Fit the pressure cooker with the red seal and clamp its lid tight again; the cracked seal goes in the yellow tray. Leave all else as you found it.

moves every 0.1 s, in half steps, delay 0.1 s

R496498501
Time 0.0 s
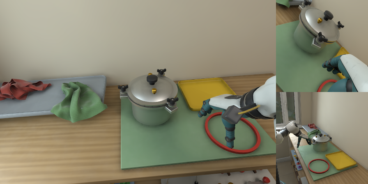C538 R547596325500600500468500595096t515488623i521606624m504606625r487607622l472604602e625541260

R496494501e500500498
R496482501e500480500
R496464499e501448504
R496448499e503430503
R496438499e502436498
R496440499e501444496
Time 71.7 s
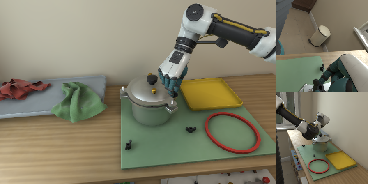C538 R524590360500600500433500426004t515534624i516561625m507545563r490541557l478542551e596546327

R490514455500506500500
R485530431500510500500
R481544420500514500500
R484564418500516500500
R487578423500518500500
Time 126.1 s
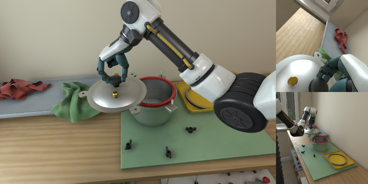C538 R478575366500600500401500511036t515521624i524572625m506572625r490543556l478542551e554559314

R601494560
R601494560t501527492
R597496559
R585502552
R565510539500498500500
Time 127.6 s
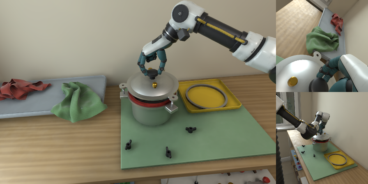C538 R507584384500600500401500512035t514521624i524572625m506572625r490543556l478542551e585550326

hold
hold
R501496494
hold
hold
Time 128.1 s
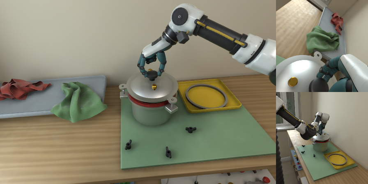C538 R507585383500600500401500512035t514521624i524571625m505572625r490543556l478542551e585551326

R501496496
R501504494
R501510494
R501512496
R500510498
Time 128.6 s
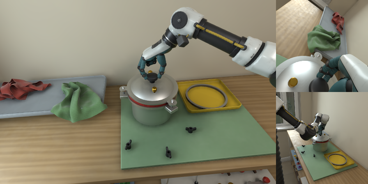C538 R507588383500600500401500512035t514521624i524572625m505572625r490543556l478542551e585552325

R500508498
R501502496
R499502494t502520495i498490498m501489497
Rt501507499i499497499m500496499
Rt500499500i500501500m500501500
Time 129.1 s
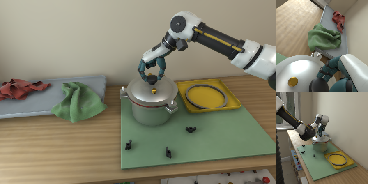C538 R506590384499600500401499512037t514520624i524572625m505573625r490543556l478542551e584553324

Rt500497500i500503500m500503500
Rt500495500i500505500m500505500
Rt501485500i500515500m500515500r500500503l500499501
Rt501488500i500512500m501512500r500499504l501497503
Rt501493500m501507500r500498507l501498505
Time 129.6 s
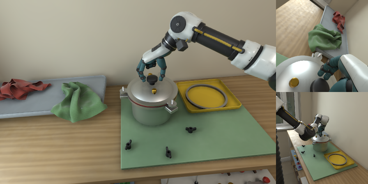C538 R506590383500600500401500512064t514507624i524586626m506587626r490542559l479540553e584553324

Rr500499504l500499503
Rm500499500r500501503l500500502
Rr500500502l500500502
hold
R500492498r500500502
R500478498r500500502l500500502
R500460498
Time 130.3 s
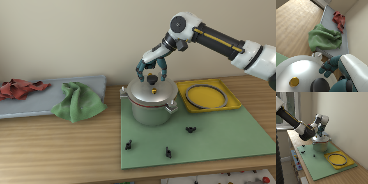C538 R507590383500600500401500512064t515507624i524586625m506586626r490541565l478539558e584552324

R498452500r500499501
R498454500
R496470499
hold
R498494498
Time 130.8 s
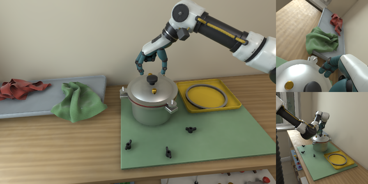C538 R506582383500600500401500512064t515507624i524586625m506586626r490540566l478539559e585550327

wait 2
Ri499501500m500499500
Rt500496501i498506501m499488496
Rt500489500i495513500m499466479
Rt500484499i494514499m500461461
Rt501485498i494512498m501472459
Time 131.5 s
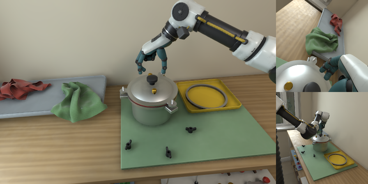C538 R506582383500600500401500512064t515497625i519599626m505554605r490540566l478539559e585550327

Ri496507498
Rt500497499
Rm500500494
hold
R503502488500504500500t500516501i500488502
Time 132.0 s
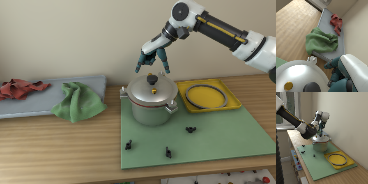C538 R506582383500600500401500512071t515488623i515606624m506543576r490540566l478539559e585550327

R509512471500508500500m500500499
R514524446500512500500t500514501i500487501
R517534424500514500500t500512500i500489500
R519540406502518500500t500513500i500489500
R519546396500520500500t500513500i500489500
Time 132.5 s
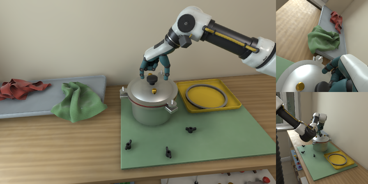C538 R509587374500600500402500520042t515508625i515588626m506543575r490540566l478539559e596553320

R520552392500522500500t500511500i500489500
R519554396500522500500i500489500
R519554398500522500500t500507499i500491499m500500499r500500499
R519552400500522500500t500501500i500496500r501500500
R519550400498522498500t501508498i501489498m500500499r500500499
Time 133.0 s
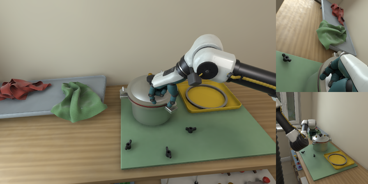C538 R514600347499600501408499539019t515523624i515571625m506543574r490540566l478539559e605564298

R518550393498522498500t502519495i503479494m500500497r500500497l501500497
R525554397500522498500t500499500i499502500m500500501r500500501l501500500
R539560410500522500500
R561566438500520500500m500500502r500500502l500500502
R583568469500518500500
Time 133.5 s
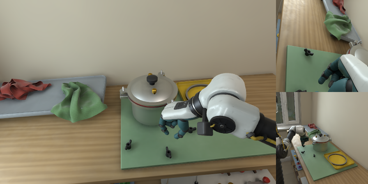C538 R520612327499600500415499553016t515525624i515569625m506543574r490540566l479539559e605571264

R589560504500518498500i500501500
R578544536500524500500
R558528562500530500500
R539514581500536500500
R525504590500538498500
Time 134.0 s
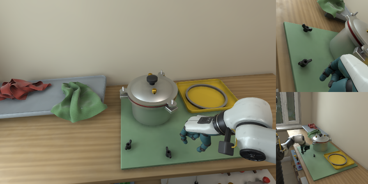C538 R539624332499600500427500568020t515523624i515571625m506543574r490540566l479539560e621562272

R516498592500538498500
R512498583500534498500
R512498566502528500500
R510500545502518498500
hold
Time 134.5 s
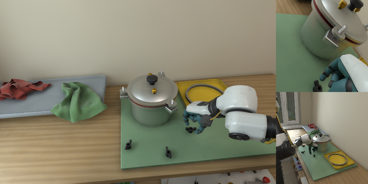C538 R543624351499600500448500585020t515523624i515571625m506543574r490540566l479539560e620561284

R499498506
R498498500500500500500
hold
hold
hold
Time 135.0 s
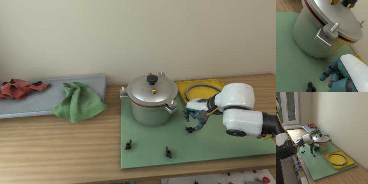C538 R543625353500600500450500586020t515523624i515571625m506543574r490540566l479539560e620561285

hold
R496498499
R496500499
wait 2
R496498499
hold
R498500500
R502518502
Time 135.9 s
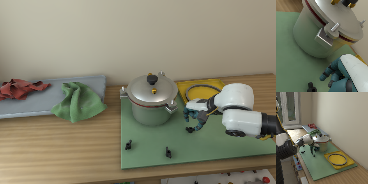C538 R543625353500600500450500586020t515523624i515571625m506543574r490540566l479539560e619561285

R503536505500502500500
R501546504
R500540502
R498524498
R498508498
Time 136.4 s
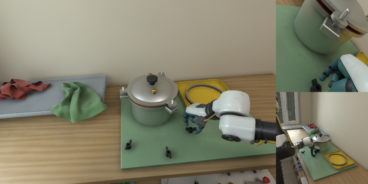C538 R544633354500600500450500587020t515523624i515571625m506543574r490540566l479539560e615565282

hold
R498498500
Rt500505500i500495500
Rt500501500i500497500
Rt500506499i500495499m500500499r500500499l500500499
Rt500503500i500496500m500501500r500499500l500499500
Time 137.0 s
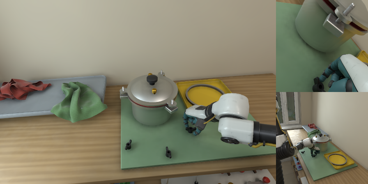C538 R544634354500600500450500587016t515525624i515568625m506543574r490540566l479539560e615565282

Rr500499500l500500501
Rt500502501i500497501m500500501r500500501l500500501
Rt500503500i500496500
Rt500504500i500495500r500501500
Rt500501500i500498500
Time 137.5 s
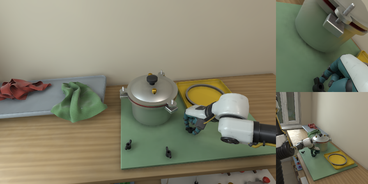C538 R544634354500600500450500587008t515530624i515563626m506544575r490540567l479539560e615565282

Rt500505499i501494498m500500499r500500499l500500499
Rt501510497i502489496m500500497r500500497l501500497
Rt501514496i502487496
Rm500500497r500500497l501501497
Rm500500497r500500497l501500497
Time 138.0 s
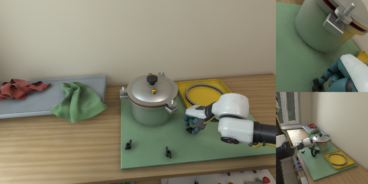C538 R544634354500600500450500587004t515532624i516559625m506544572r490540564l479539557e615565282

R498494500i502488496m500500497r500500497
R498478500i502489496m500500497r500500497l500500498
R498460500t502511497i502490497m500500497r500500497l500500498
R498450500t502510497i501491497m500500497l500500498
R498452500m500500497r500501497l500501498
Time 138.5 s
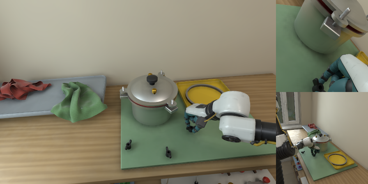C538 R544628354500600500450499587004t515532624i516559625m507544567r490540559l479539553e618562284

R498468500t502509497i501492497m500500497
Rm500500497l500501499
Rm500501498r499501499l500501499
Rt501511497i501489497
Rt501512497i501488496m500501499r499501499l500501499
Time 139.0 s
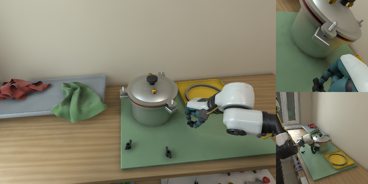C538 R544624354500600500450500587005t516532624i516560625m507544563r490541557l479541552e620560286

R495488505r500502499
R490470516500502500500t501513497i502487496
R483444531500504500500t502512496i502489496
R476426542500506500500t502511497i502490497
R472410551500508498500t501509497i501491497
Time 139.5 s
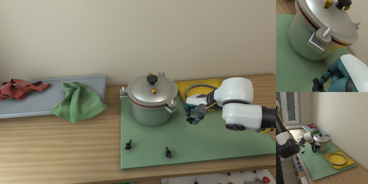C538 R542618357499600500452500588004t515533624i516560625m507545563r490543556l478542551e620557293

R470402559500510498500t501507498i501492498
R468400569500510498500i501493498
R464412578500510500500
R460428587500510500500t501506498m500500501
R454446596500510500500i501493498r500500501l500500501
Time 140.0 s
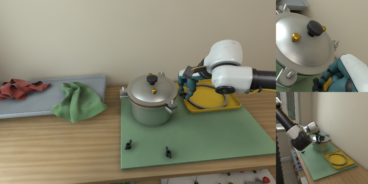C538 R535597373500600500459500591005t516532624i516560625m507545563r490543556l478542551e614550312

R450462605500510500500i501494498
R451480610500510500500t501507499i501493498
R453490610502510498500t501509498i501491497
R456496603502508498500t501510498i501490497r500500499
R461496590502506500500t501509497i501491497l500500499
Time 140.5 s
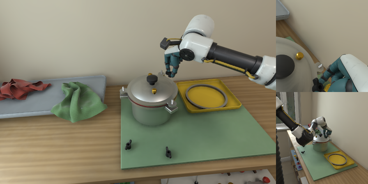C538 R525591398500600499466501594005t516532624i516560625m507545563r490543557l478542552e586557319

R472496571502506500500t501508498i501492498m500500499
R484496544t501507498i501493498
R491496521t501506498m499500500l501500500
Rt501505498i501494498m500500501r500500501l501500501
Rt501505499m500500502
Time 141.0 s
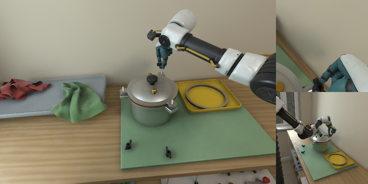C538 R519591411500600500469500595005t516532624i516560625m506545563r490543556l478542551e573555323

hold
Rt500509498i501491498
Rt500510497i501491497m500500499
R503496497t501510497r500500499
Rt501508498i501492498l500500499
